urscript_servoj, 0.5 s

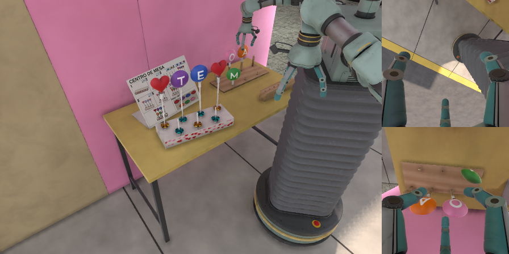R joints 95 74 -108 83 120 -92 16, 447 -551 265, 0 -1 -100, 94 35 0, 82, tips 0 -49 147, 42 25 147, -42 25 146. L joints 151 72 -114 131 -102 132 -64, 278 340 523, 0 1 -100, 26 -97 -1, 142, tips 0 82 146, 71 -41 147, -71 -41 147. Torso joints 494. Base. Camera 457 1087 988, 17 -73 -66, -98 -19 -4
servoj([1.6615, 1.2869, -1.8828, 1.4464, 2.0965, -1.6101, 0.2759]) # right
rq_move(108) # right
set_thumb([0.000, -0.049, 0.147]) # right
set_index([0.042, 0.025, 0.147]) # right
set_middle([-0.042, 0.025, 0.146]) # right
servoj([2.6367, 1.2572, -1.9924, 2.2867, -1.7869, 2.2983, -1.1089]) # left
rq_move(0) # left
set_thumb([0.000, 0.082, 0.146]) # left
set_index([0.071, -0.041, 0.147]) # left
set_middle([-0.071, -0.041, 0.147]) # left
set_torso([0.494])
set_base([0.000, 0.000, 0.0000])

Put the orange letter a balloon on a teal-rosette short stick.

servoj([1.5172, 1.2126, -1.8136, 0.9262, 2.2058, -1.5733, -0.1216]) # right
rq_move(106) # right
set_thumb([0.000, -0.050, 0.147]) # right
set_index([0.043, 0.025, 0.147]) # right
set_middle([-0.042, 0.024, 0.146]) # right
servoj([2.6374, 1.2577, -1.9927, 2.2871, -1.7873, 2.2993, -1.1095]) # left
set_thumb([0.000, 0.082, 0.147]) # left
set_base([0.000, 0.000, 0.0001])
